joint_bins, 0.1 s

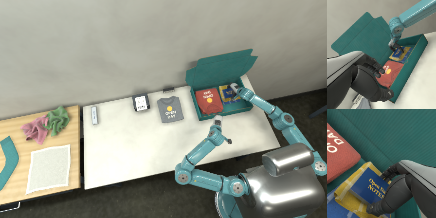R joints 113 -4 -76 41 48 -68 47, 802 -12 40, 13 0 -99, 99 -1 13, 69, tips 14 5 124, 21 88 125, 4 89 125. L joints 129 69 -65 125 90 -76 35, 531 229 203, 23 -11 -97, -87 42 -26, 44, tips 15 -18 125, 21 -77 125, 4 -76 126. Torso joints 76. Base. Camera 168 589 1344, 43 -4 -90, -20 -98 -5

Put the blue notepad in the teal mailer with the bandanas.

130 127 124 124 135 130 127 143 128 128 128 128 128 128 128 128 128 128 128 128 128 128 128 128 116 128 128 128 128 128 128 128 128 128 128 128 128 128
